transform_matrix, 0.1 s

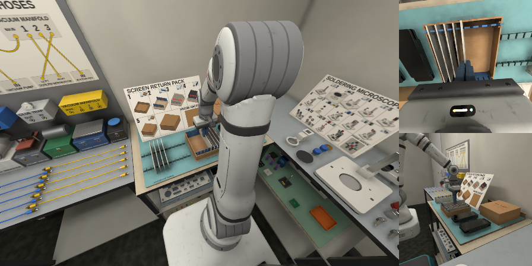R 437 -98 91, 0 0 -100, 0 100 0, 2. Base. Head -23 46. Camera -3 119 612, 64 -27 -72, -39 -92 0
matrix: -1.000 0.002 -0.004 0.437 0.002 1.000 0.000 -0.098 0.004 0.000 -1.000 0.091; gripper: 0.002
base: 0.000 0.000 0.000
head: -0.399 0.809

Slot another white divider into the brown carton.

matrix: -1.000 0.002 -0.002 0.437 0.002 1.000 -0.001 -0.097 0.002 -0.001 -1.000 0.079; gripper: 0.000
